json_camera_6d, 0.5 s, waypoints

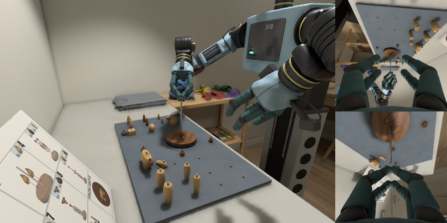R 51 -57 680, -7 96 -28, 99 3 -14, 0, tips 18 -6 131, 19 6 132, -19 6 132, -19 -6 132. L 180 12 429, -27 50 82, -91 15 -39, 45, tips 19 30 131, 19 -31 131, -19 -31 131, -19 30 131. Base. Camera 1165, -2 -94 -34
{"right": {"position": [0.051, -0.057, 0.680], "rotation": [0.121, 0.287, 0.950, 0.990, 0.032, -0.136], "gripper": 0.000, "thumb": [0.018, -0.006, 0.131], "index": [0.019, 0.006, 0.132], "middle": [-0.019, 0.006, 0.132], "ring": [-0.019, -0.006, 0.132]}, "left": {"position": [0.180, 0.012, 0.429], "rotation": [0.324, 0.850, -0.415, -0.906, 0.153, -0.394], "gripper": 0.045, "thumb": [0.019, 0.030, 0.131], "index": [0.019, -0.031, 0.131], "middle": [-0.019, -0.031, 0.131], "ring": [-0.019, 0.030, 0.131]}, "base": [0.000, 0.000, 0.000]}

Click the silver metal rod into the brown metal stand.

{"right": {"position": [0.051, -0.049, 0.683], "rotation": [0.121, 0.287, 0.950, 0.990, 0.032, -0.136], "gripper": 0.000, "thumb": [0.018, 0.018, 0.115], "index": [0.019, -0.031, 0.103], "middle": [-0.019, -0.031, 0.103], "ring": [-0.019, 0.030, 0.103]}, "left": {"position": [0.180, 0.012, 0.429], "rotation": [0.324, 0.850, -0.415, -0.906, 0.153, -0.394], "gripper": 0.045, "thumb": [0.019, 0.031, 0.131], "index": [0.019, -0.031, 0.131], "middle": [-0.019, -0.031, 0.131], "ring": [-0.019, 0.030, 0.131]}, "base": [0.000, 0.000, 0.000]}
